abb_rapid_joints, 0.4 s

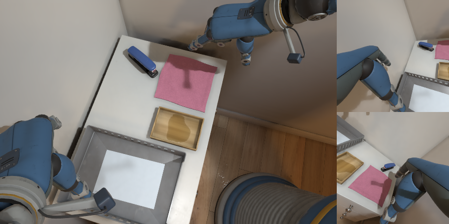R joints 126 -5 26 88 -55 -3 21, 756 65 154, 9 -3 -100, 71 70 4, 110, tips 26 -18 196, 27 167 197, 10 70 120, -18 65 107. L joints 164 37 -16 107 -32 -14 -8, 637 583 284, 0 0 -100, -100 0 0, 110, tips 27 18 196, 27 -167 198, 11 -70 120, -18 -64 107. Torso joints 306. Camera 469 417 817, 27 -15 -95, -49 -87 0
T_ROB_R: MoveAbsJ [125.7,-5.0,26.3,88.3,-54.7,-3.1,21.2], vmax, fine, tool0;
T_ROB_R: g_MoveTo 110.4;
T_ROB_R: Set_thumb [26.5,-17.7,196.3];
T_ROB_R: Set_index [26.8,167.3,197.4];
T_ROB_R: Set_middle [10.2,70.0,119.8];
T_ROB_R: Set_ring [-18.3,64.6,106.5];
T_ROB_L: MoveAbsJ [164.1,37.4,-16.1,106.8,-32.2,-13.9,-8.2], vmax, fine, tool0;
T_ROB_L: g_MoveTo 110.2;
T_ROB_L: Set_thumb [26.5,17.7,196.3];
T_ROB_L: Set_index [26.9,-166.7,197.6];
T_ROB_L: Set_middle [11.0,-70.1,120.0];
T_ROB_L: Set_ring [-18.2,-64.4,106.6];
Set_torso [305.8];

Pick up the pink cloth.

T_ROB_R: MoveAbsJ [125.4,-6.1,24.7,87.5,-62.3,-3.8,27.5], vmax, fine, tool0;
T_ROB_R: g_MoveTo 110.3;
T_ROB_R: Set_thumb [26.3,-17.2,196.4];
T_ROB_R: Set_index [27.1,167.1,197.4];
T_ROB_R: Set_middle [10.6,69.9,120.3];
T_ROB_R: Set_ring [-18.4,64.5,106.8];
T_ROB_L: MoveAbsJ [164.2,37.4,-16.1,106.8,-32.2,-14.0,-8.2], vmax, fine, tool0;
T_ROB_L: g_MoveTo 109.9;
T_ROB_L: Set_thumb [26.4,17.3,196.4];
T_ROB_L: Set_index [27.1,-166.6,197.4];
T_ROB_L: Set_middle [10.6,-70.0,120.4];
T_ROB_L: Set_ring [-18.5,-64.2,106.2];
Set_torso [304.8];
